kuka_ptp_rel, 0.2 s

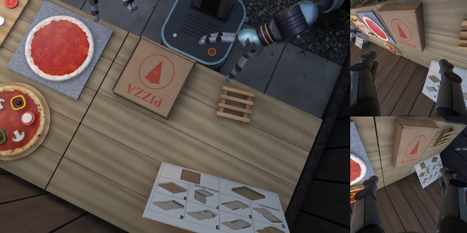R joints -9 38 131 62 -62 -75, 464 -181 198, 54 60 -59, -34 80 50, 126, tips 0 -75 145, 12 74 147, -12 75 147. L joints -9 39 131 62 -63 -74, 465 183 198, 54 -60 -59, 34 80 -50, 126, tips 0 75 146, 12 -74 147, -12 -74 147. Torso joints 739. Base. Camera 811 208 1086, -14 -7 -99, -43 90 0

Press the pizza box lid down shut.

END
